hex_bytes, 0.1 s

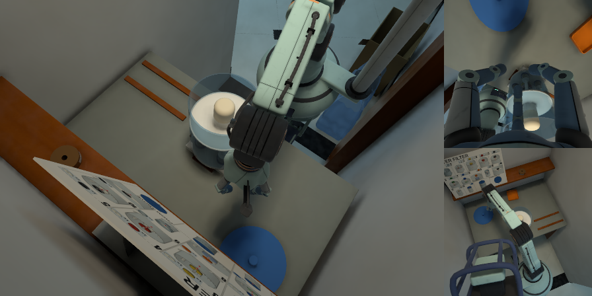R 81 677 223, 0 100 1, -84 0 55, 44, tips 0 -31 146, 25 15 146, -26 15 146. Base. Camera 916, 5 91 42, 100 -6 0

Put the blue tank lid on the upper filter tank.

8A378B8837DD808715B0F8007F080882E81C8097D881F809800800800
